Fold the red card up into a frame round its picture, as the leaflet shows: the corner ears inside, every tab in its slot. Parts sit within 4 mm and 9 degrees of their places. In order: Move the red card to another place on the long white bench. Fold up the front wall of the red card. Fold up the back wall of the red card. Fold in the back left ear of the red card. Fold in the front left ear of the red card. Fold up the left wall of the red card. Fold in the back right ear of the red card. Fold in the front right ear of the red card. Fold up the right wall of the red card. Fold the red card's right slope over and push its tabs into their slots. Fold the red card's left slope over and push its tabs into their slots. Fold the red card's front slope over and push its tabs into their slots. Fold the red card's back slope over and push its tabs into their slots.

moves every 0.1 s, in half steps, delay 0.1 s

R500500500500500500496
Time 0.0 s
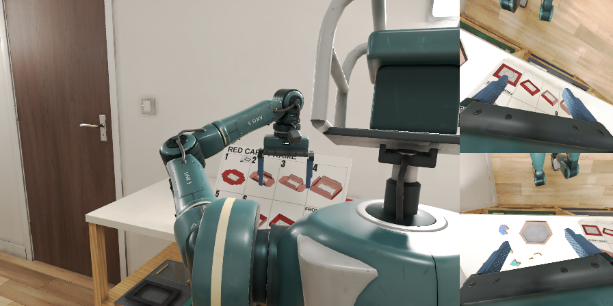C512 R623546428501600501402501518110e668526378 L538572469502600498401503516110e475545435

R509510500500506500500
R521528501500516500500e513504481
R540550501500522500500e522504461
R556564498500522500500e533516453
R569572496500524500500e540536459
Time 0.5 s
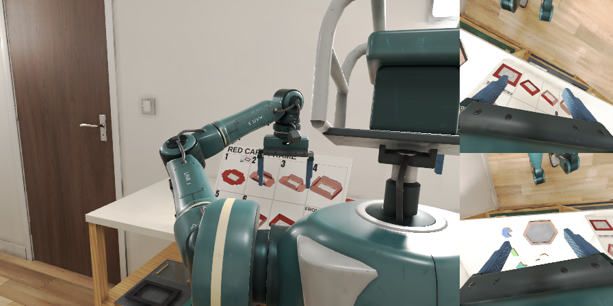C512 R628553428501600501404501529106e670526374 L538572469502600498401503516110e475545435

R573574497500524500500e540546464
R574570498500524500500e535548466
R574564498500522500500e531546468
R578564497500522500500e529546467
R582566495500524500500
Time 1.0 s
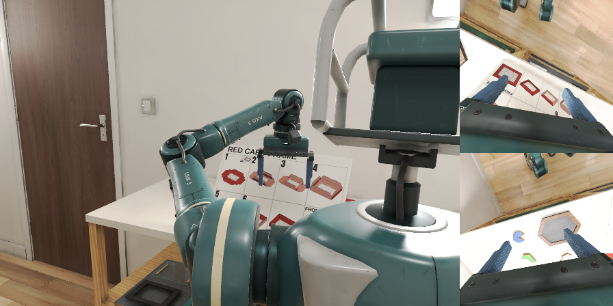C512 R648571428501600500412501548106e679537364 L538572469502600498401503516110e475545435

R583562494500524500500
R584558496500524500500
R588552499499524498500
R590550500499522498500
R593548501502522499500
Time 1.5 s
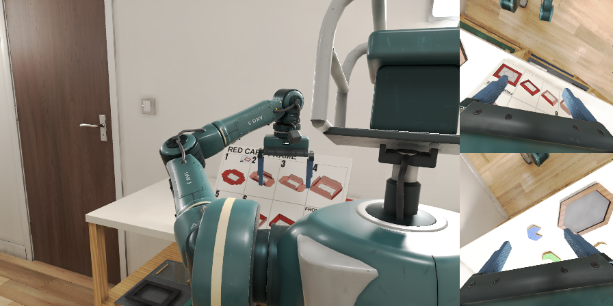C512 R670586427501600500425501566106e685549356 L538572469502600498401503516110e475545435

R595546500502524499500
R596542497499524498500
R596540497499524498500
R597538499500524500500
R599538500502524499500
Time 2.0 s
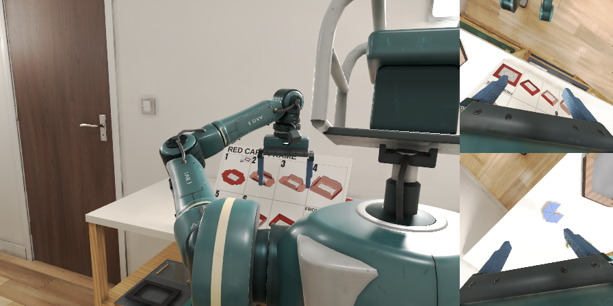C512 R695598427501600499441501581106e686555353 L538572469502600499401503516110e475545435

R596532502502522499500e497496517
R589524501501522497500
R573514501501524497500
R553512500499524498500
R529506500500516500500
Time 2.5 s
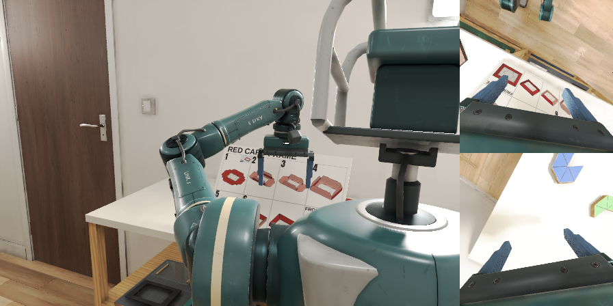C512 R717605427501600499459501591106e686555358 L538572469502600499401503516110e475544435

R512502501
R503498501502502499500
hold
hold
hold
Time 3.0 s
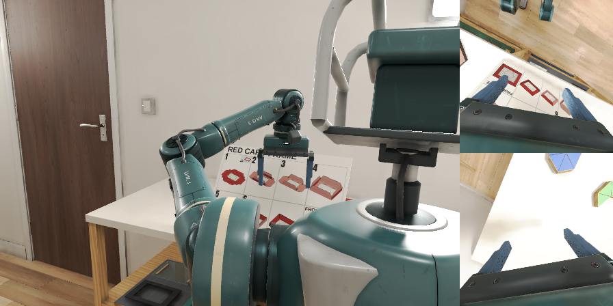C512 R720605427501600500464501593106e686555360 L538572469502600498401503516110e475545435

B502500504
B508502514
B517504529
B525506543
B532508555
B538510565
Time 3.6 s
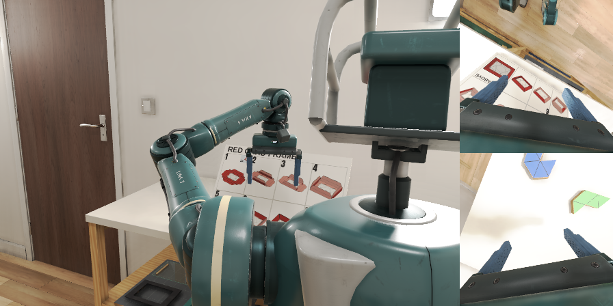C512 R713605445501600500457500590106e684555376 L529572474502600499400503509110e468544436

B542511572
B544512576
B544513577
B543513575
B540511571
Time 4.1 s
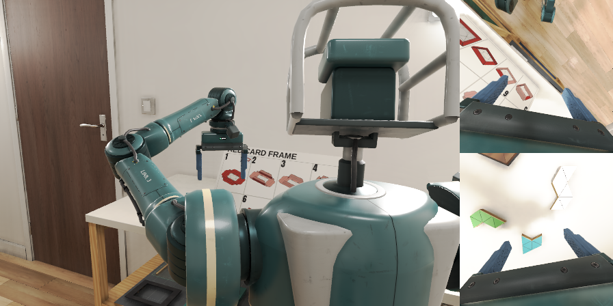C512 R678605505501600500436501577106e667555430 L492572486503600499401503483110e443545433

R500500500 B535509563
B530508553
B523506540
B515504526
B507501512
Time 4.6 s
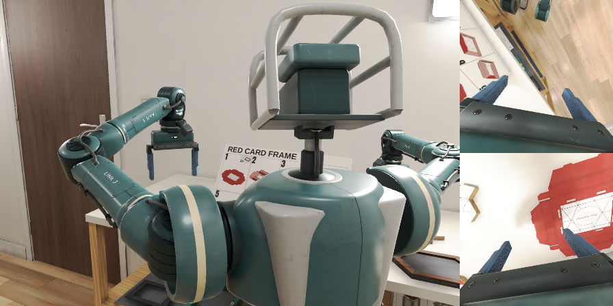C512 R637605546501600500421501561106e643554471 L460572488503600500407503463110e424545426

hold
hold
hold
hold
hold
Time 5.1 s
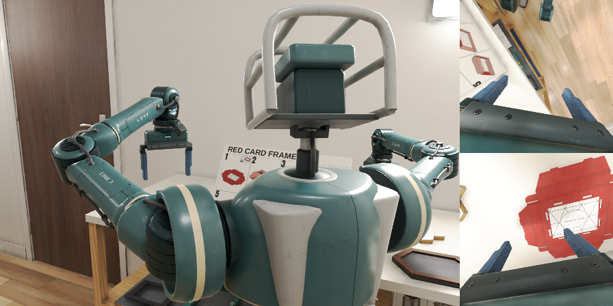C512 R633605549501600500420501559106e640555474 L458572487503600500408503461110e422545425

hold
R498518502
R495538505
R495556507
R495560507
R497554506
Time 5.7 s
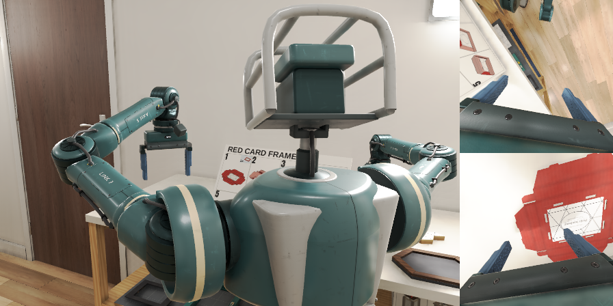C512 R632612551501600500420501559106e640556475 L457572488503600500408503461110e422544425

R497540504
R499528504
R500522502502500502500
R502518500
R502516498
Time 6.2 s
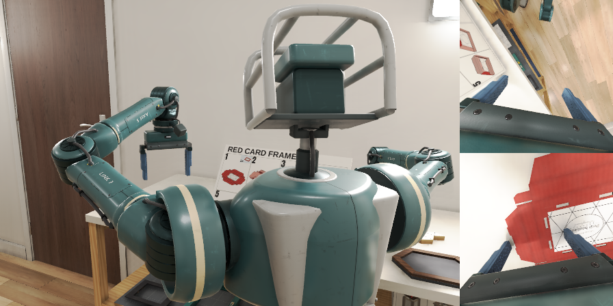C512 R632622552501600501420500559106e639559477 L457572488503600500408503461110e422544425

R500514498500500498500
R500518498498500498500
R501524496496500497500
R503528496
R503530496
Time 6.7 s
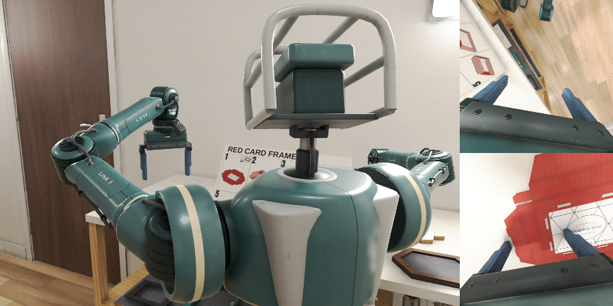C512 R632623552501600502420499559106e639560477 L457572487503600500408503461110e422544425

R501530496496500497494
R496530499
R492530501
R494530501496500499494
hold
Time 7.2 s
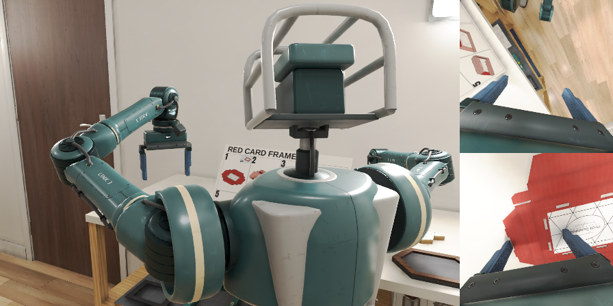C512 R632623552501600502420500559101e639560477 L457572487503600500408503461110e422545425

R498530500496500497495
hold
hold
R498528502495500495505
R498528502493500493500
R498526502491500491500
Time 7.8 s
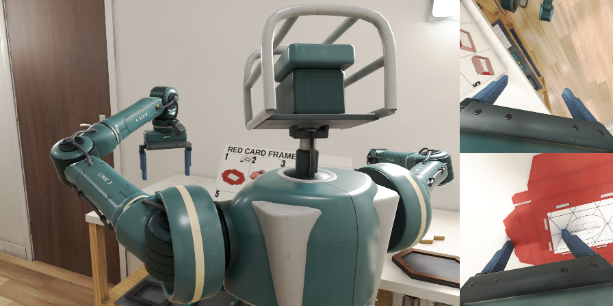C512 R631623552501600502420500560098e639560477 L457572487503600500408503461110e422545425

R498526500489500489500
R500526500490500487500
R500524502490500487500
R500524500488500486500
R500524500488500484490
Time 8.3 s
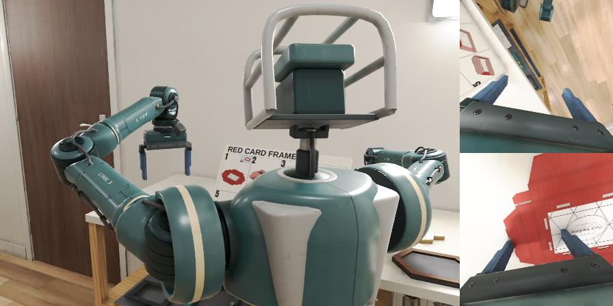C512 R631623552504600499420504559096e636559479 L457572487503600500408503461110e422545425

R500522500486500482496
R502520498485500480500
hold
hold
hold
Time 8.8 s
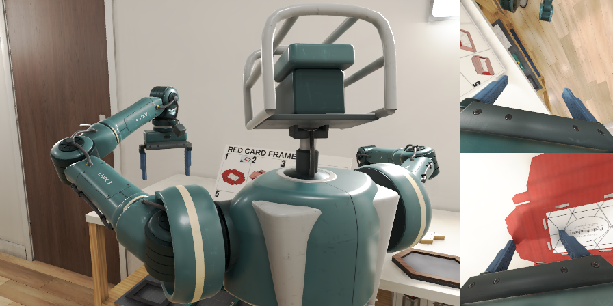C512 R630622553512599493420514559088e632558483 L457572487503600500408503461110e422544425

hold
hold
R504506497498500500500
R509492493501500506492
R518490484507500511500
R525494477510500513500
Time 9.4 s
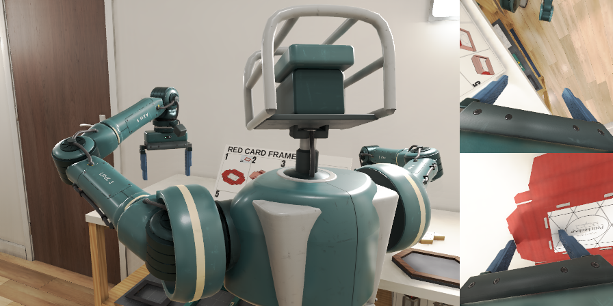C512 R631621552508599494420510559082e634558481 L457572488503600500408503461110e422545425

R520508483510500513494
R509516493507500509500
R500516500503500504500
R498516500
R500516500
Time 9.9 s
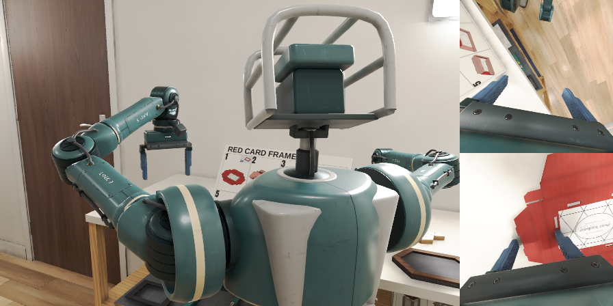C512 R634623549500600502420499559074e642560474 L457572488503600500408503461110e422544425

R500518498498500498500
R500524500496500497500
R500530500496500497492
R500530502
R497530504
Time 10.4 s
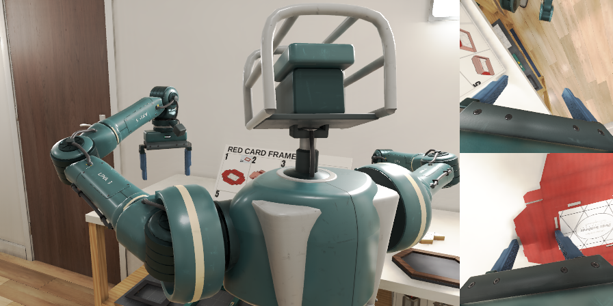C512 R634623549500600502420499560074e641560474 L457572487503600500408503461110e422544425

hold
R496528503
hold
R500528500496500497492
Re493498505
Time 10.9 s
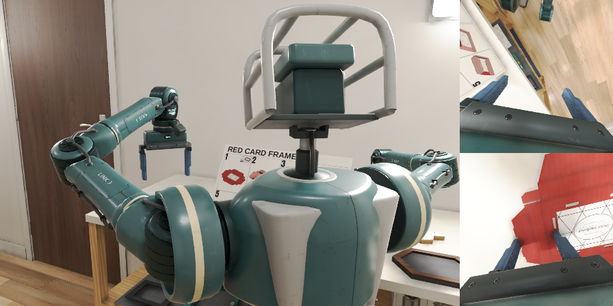C512 R634623550500600502420499559066e641560475 L457572487503600500408503461110e422545425

hold
hold
hold
R500528500495500493500
R502526500491498491500
R502526500490498487500
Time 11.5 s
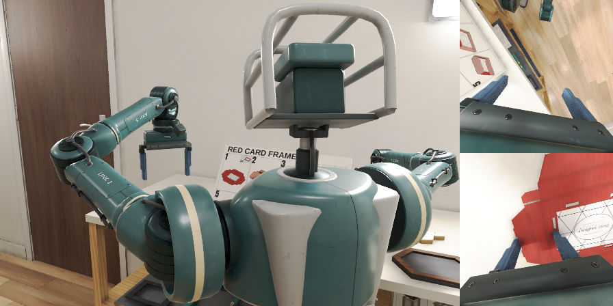C512 R634623550501600501420500559066e641560475 L457572487503600500408503461110e422544425

R502524500488500484500
R502524500488500484500
R502524500486500482500
R502522500486500482500
R502522500486500480500
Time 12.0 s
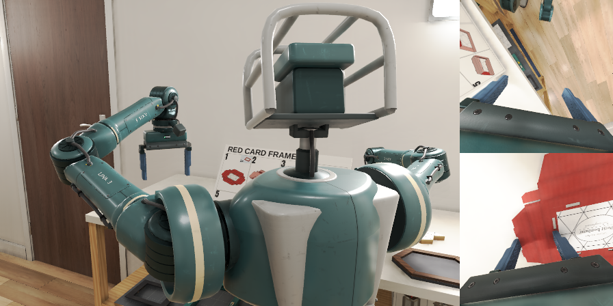C512 R633622550510599495420511559065e637559479 L457572487503600500408503461110e422544425

R502524500485500480500
R502524500485500480492
R502524500486500482500
R502526500488500484500
R502526500491500489500
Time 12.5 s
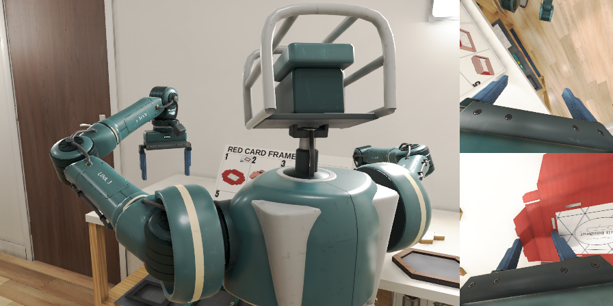C512 R633621550523596485423528557060e629557485 L457572487503600500408503461110e422544425

hold
hold
R500530502500500500490
R497532506501498504490
R493532507505498509490
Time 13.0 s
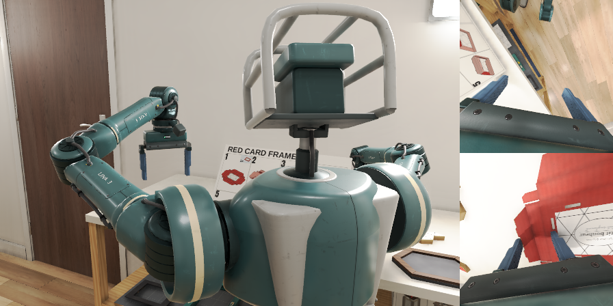C512 R632621551525596484423529557050e627557486 L457572487503600500408503461110e422544425

R495532505505500509488
R493530505503500504500
R498526502502500502500
R502510498507500511500
R504496497511500522497
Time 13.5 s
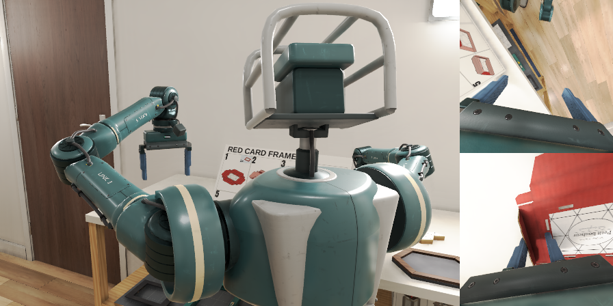C512 R631622552518598489421521558035e629558485 L457572487503600500408503461110e422544425

R509492493517500526500
R509494493520500529494
R509500493522500531500
R508504497522500533489
R507502495522500533500
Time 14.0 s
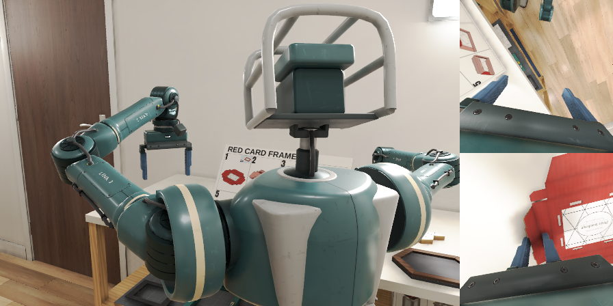C512 R633621550493600506419491558022e642560474 L457572488503600500408503461110e422544425

R507502493520500529483
R509502493514500518500
R509504495
R506510497
hold
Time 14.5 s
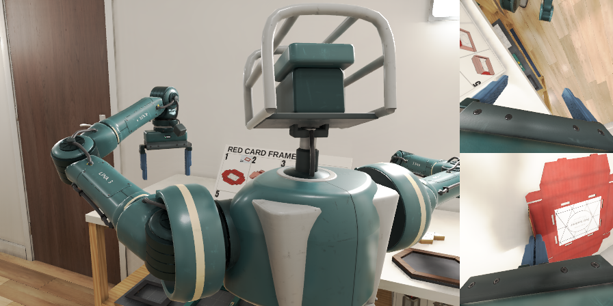C512 R634620549476595519423469556001e650564464 L457572487503600500408503461110e422544425

hold
R504506497 L500498500
R504496497e500490500 L500486500e500488500
R504480499e500472502 L502470500e500472500
R502460500e498458502 L502456500e502456500
R500446500500500500500e500456500 L500448500e504452501
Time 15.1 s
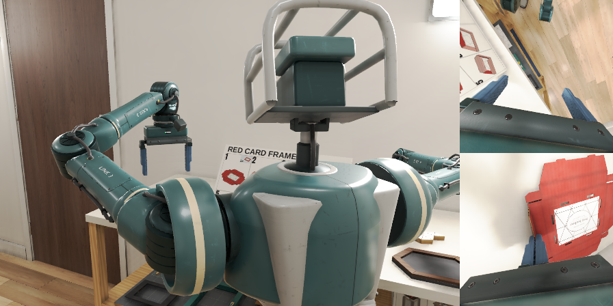C512 R635617549476595518423470556001e650561464 L458568487503600500408503461110e422542425

R500450500e500460500 L500452502e502456502
R500454500e500458500 L500454500e500458502
R500456500e500454502 L500458500e500456500
R500458500e500456500 L500460500e500458500
R500462500e500458500 L500462500e500460500
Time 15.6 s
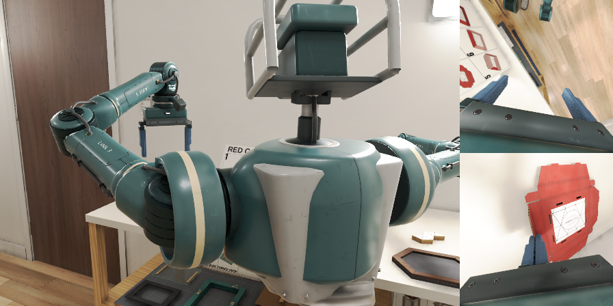C512 R635604549476595518423470556001e650550464 L457555488503600500408503461110e423530425

R500464500e500460500 L500462500e500460500
R500462500e500462500 L500464500e498462500
R500460500e500458500 L500460500e498458500
R500462500e500454500 L500462500e498458500
R500470500e500460502 L500470500e496464497
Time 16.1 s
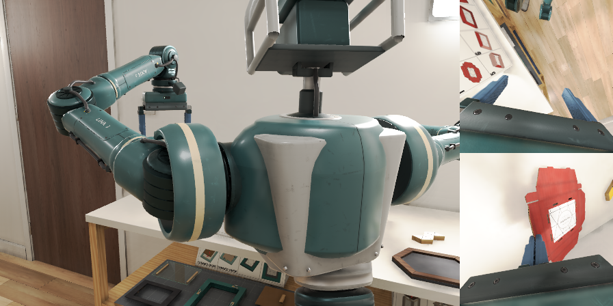C512 R635594549476595518423470556001e650539464 L457545488503600500408503461110e423519425

Re498478500
R500498500
hold
hold
hold
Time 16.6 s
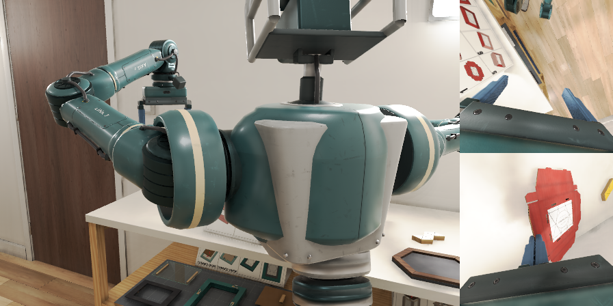C512 R635592549476595518423470556001e650534464 L457542488503600500408503461110e422515425

R496478503 L491508493500484500460e490494485
R489452505 L480518483500470500460e480490469
R481424508502498502500 L463530475502462500461e470488452
R474408511503496504500 L456540470502462498500e466498449
R470400512505496507500 L454546470500462498500e466510451
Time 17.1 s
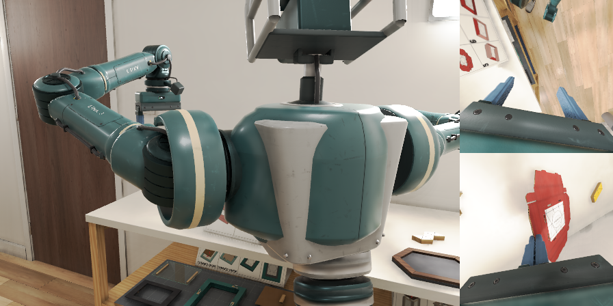C512 R632580550475595519423469555001e649533465 L452547484502600501418503442082e419513420

R468402510505496509500 L457550472500464498500e468522455
R467406508505496509500 L458550470500464500500
R465410507507496511500 L456546470500462500500
R459412507507496511500 L454546470502462500500
R451414504507496511500 L452548469502462500500
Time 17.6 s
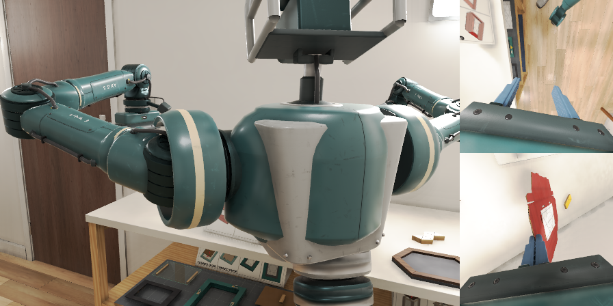C512 R624555552467591523424460550001e647527468 L439559476503600503442504418066e410518408

R447414503505496509500 L452550469500464500500
R447412503507496511500 L454548470500464500500
R443414505507496511500 L456548470500462500500
R439418504507496511500 L456548468500462500500
R433422501505496511500 L458548466502462498500
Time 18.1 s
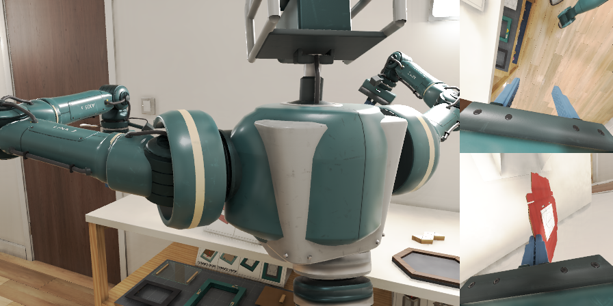C512 R610532553458587526426450545001e642521472 L426572468502600504473505404066e405525395

R433424501505496511500e472464514 L458548466502462500500
R433424501507496511500e472462512 L458548468500464500500
R431424501507496511500 L456546470500464500500
R432430499505496509500 L458544470500462500500
R436438498503496506500 L461542473502462500500
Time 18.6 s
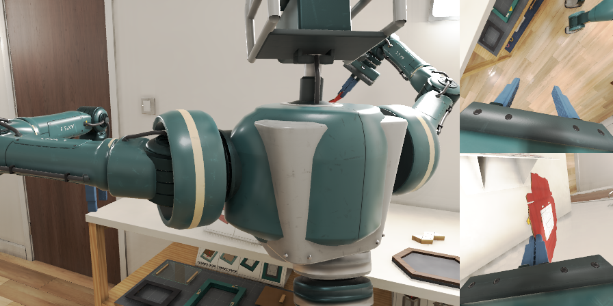C512 R593512554449581529429441540001e634512476 L414585459500600505506505400066e402530384

R454454498 L470532480502464500500
R472470498 L479520487502466500500
R488486500 L491508495500478500500
hold
L500500500
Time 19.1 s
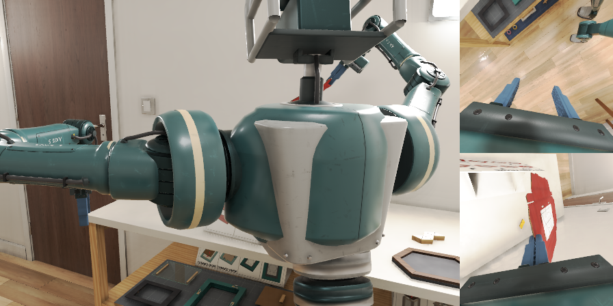C512 R584504553447580529430440538001e628506479 L408591455499600506533506406066e402533377

R502500500500498500500 L500500500500500500500
hold
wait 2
B500501499
B501503498
B502505496
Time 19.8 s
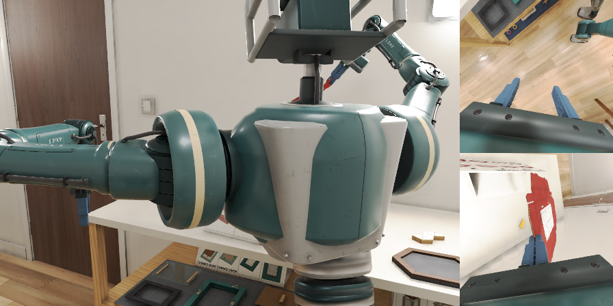C512 R584504553447580528430440538001e627506479 L408591455499600506533506406066e401533378

R498500500 B502507494
B503509493
B504512492
B505514490
B505516488
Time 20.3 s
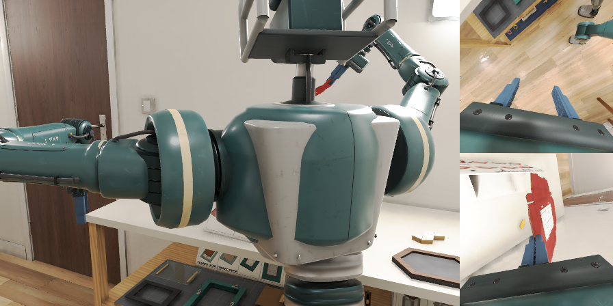C512 R583504552447580529431439539001e625506477 L406591457499600506531506405066e397533380

B506517486
B507519485
B508521484
B508523483
B509525481
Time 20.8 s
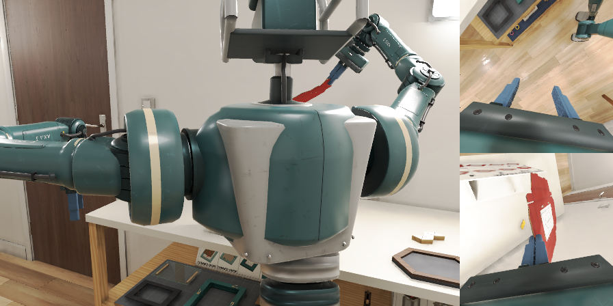C512 R581504549449580532433440543001e619506471 L399591463499600506526506404066e387533387

B510527480
B510528479
B511530477
B511531476
B512533475
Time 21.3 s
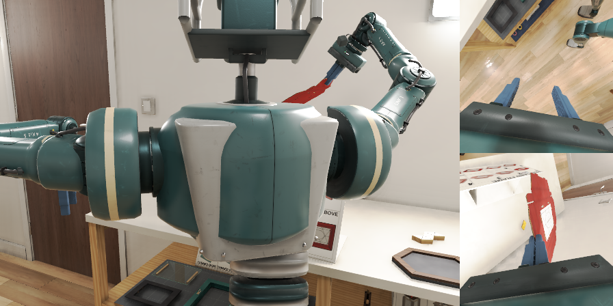C512 R578504544451580536436440547001e610506465 L390591473500600506519506402066e372533397

B512534474
B513535473
B514536473
B514537472
B514538471
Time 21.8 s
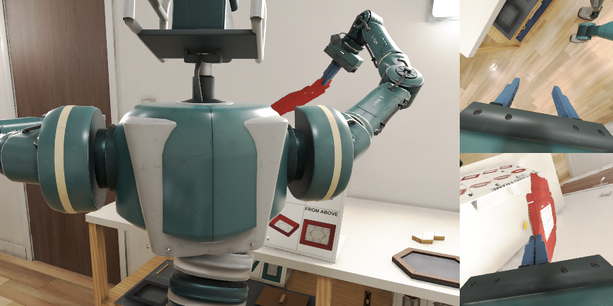C512 R574504539455580540441439553001e598506457 L380591486500600506509506401066e355533413

B514539470
B515540469
B515541469
B515541469
B516541469
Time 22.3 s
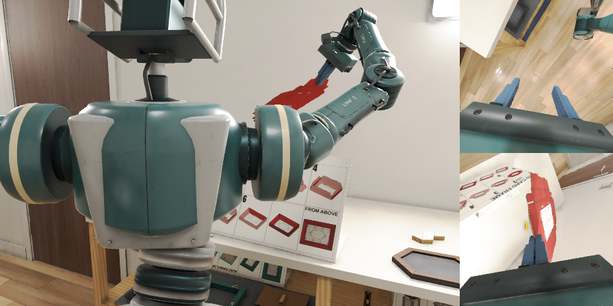C512 R568504534460580545447440560001e584506449 L370591502501600506498506400066e337533432

B516542468
B516542468
B515542468
B516542468
B516542468
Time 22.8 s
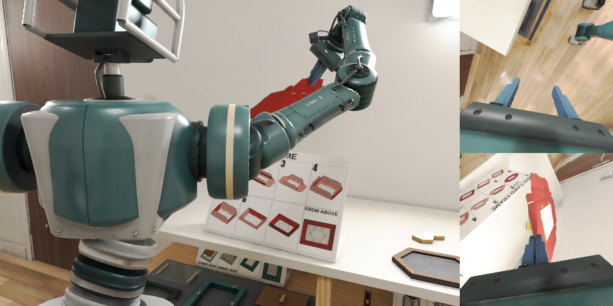C512 R561503529465580549454440565001e567506443 L361591520502600506487506401066e320533455

B516542468
B515541468
B515541468
B515540469
B515540470
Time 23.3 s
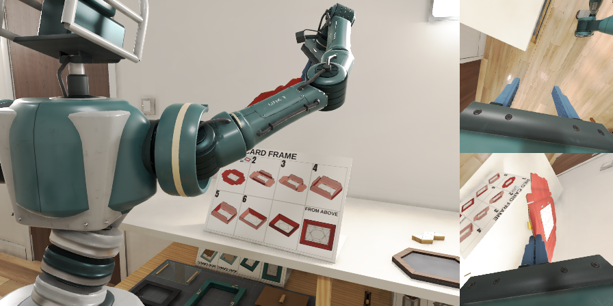C512 R555504525471580553462440570001e550506439 L354591539503600506475506403066e306533479

B514539471
B514538471
B514537471
B514536472
B513535474
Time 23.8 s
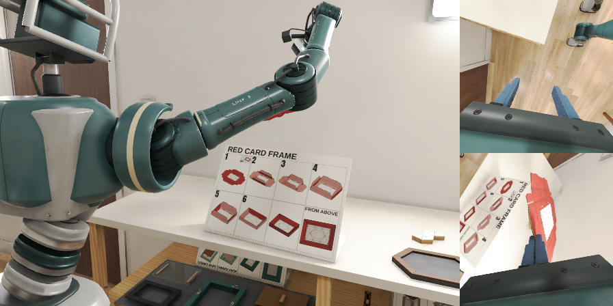C512 R548503522477580556470439574001e534506437 L350591558503600505465506407066e296533503

B512534475
B512533475
B511531476
B511529477
B510528479
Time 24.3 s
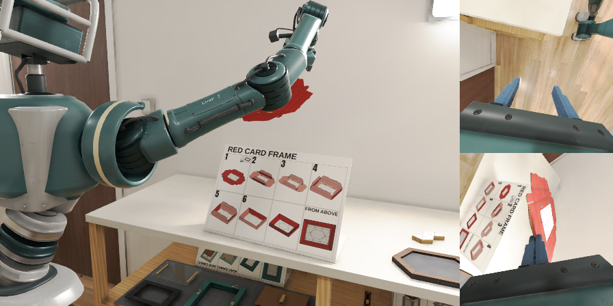C512 R541504520482580558477440576001e520506437 L348591574504600505457506410066e289533524

B509527480
B509525481
B508523482
B508521484
B507519486
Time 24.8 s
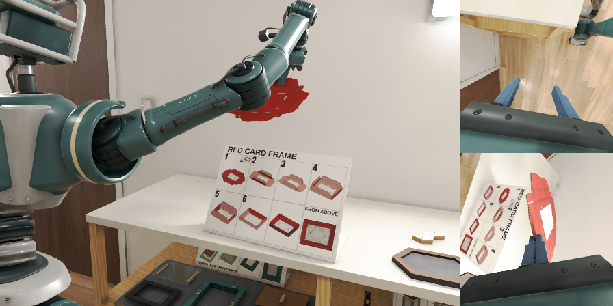C512 R537503519486580559482440578001e509506437 L347591587504600505450506414066e285533541

B506517487
B505515488
B505513490
B504511492
B503509493
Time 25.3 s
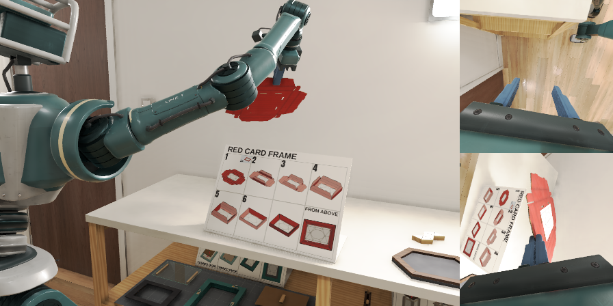C512 R533504518489580559486440578001e502506438 L347591595504600505446506416066e283533552

B502507494
B502505496
hold
B500501500
hold
